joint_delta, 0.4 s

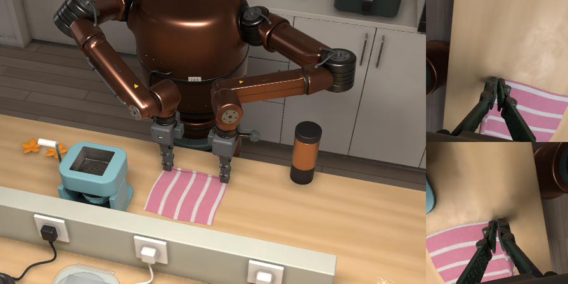R joints 123 29 -113 79 -53 64 -29, 568 71 21, 0 0 -100, -100 3 0, 6. L joints 85 73 -69 119 96 -87 -27, 574 253 21, 0 0 -100, 100 -3 0, 3. Torso joints 277. Camera 1772 514 1299, -71 -18 -68, -25 97 1

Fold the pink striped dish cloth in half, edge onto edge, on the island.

R517504500470526534470494 L526494513472527473487497
